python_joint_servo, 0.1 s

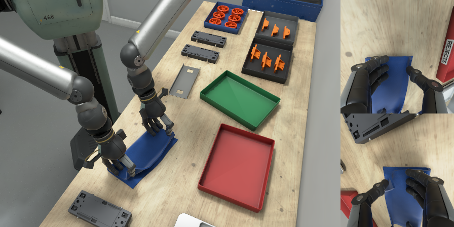R joints 102 1 -126 72 -44 9 -45, 667 47 36, 28 18 -94, -79 -51 -34, 38, tips 0 -29 145, 23 27 146, 0 27 147, -23 27 147. L joints 108 29 -126 108 -65 -14 19, 564 214 37, 30 18 -94, 78 51 35, 38, tips 0 29 145, 23 -27 147, 0 -27 147, -23 -27 147. Torso joints 780. Camera 1077 46 775, -60 23 -77, 37 93 0
right.servo_j([1.780, 0.011, -2.197, 1.250, -0.765, 0.149, -0.789])
right.gripper.move(0.038)
right.move_thumb(0.000, -0.029, 0.145)
right.move_index(0.023, 0.027, 0.146)
right.move_middle(0.000, 0.027, 0.147)
right.move_ring(-0.023, 0.027, 0.147)
left.servo_j([1.877, 0.505, -2.207, 1.883, -1.140, -0.237, 0.335])
left.gripper.move(0.038)
left.move_thumb(0.000, 0.029, 0.145)
left.move_index(0.023, -0.027, 0.147)
left.move_middle(0.000, -0.027, 0.147)
left.move_ring(-0.023, -0.027, 0.147)
torso.move(0.780)

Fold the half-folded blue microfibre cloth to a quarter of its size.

right.servo_j([1.765, -0.031, -2.199, 1.160, -0.751, 0.163, -0.811])
right.move_ring(-0.023, 0.027, 0.146)
left.servo_j([1.883, 0.513, -2.216, 1.832, -1.132, -0.242, 0.280])
left.move_ring(-0.023, -0.026, 0.147)
